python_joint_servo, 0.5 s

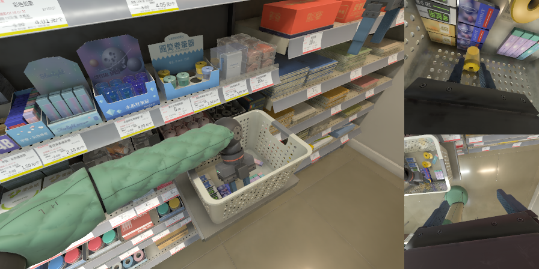R joints -4 119 26 110 -56 98 -150, 574 -492 1376, 0 0 -100, 0 -100 0, 110. L joints 97 13 -102 99 124 -86 73, 591 -149 1002, -49 7 -87, -14 -99 0, 34. Torso joints 680. Camera 417 97 1533, 61 -39 -69, -58 -81 -5
right.servo_j([-0.070, 2.072, 0.459, 1.923, -0.973, 1.707, -2.611])
right.gripper.move(0.110)
left.servo_j([1.686, 0.222, -1.780, 1.722, 2.157, -1.507, 1.272])
left.gripper.move(0.034)
torso.move(0.680)

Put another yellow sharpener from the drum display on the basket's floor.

right.servo_j([-0.070, 2.073, 0.459, 1.922, -0.972, 1.707, -2.611])
left.servo_j([1.687, 0.143, -1.763, 1.613, 2.175, -1.536, 1.253])
left.gripper.move(0.033)
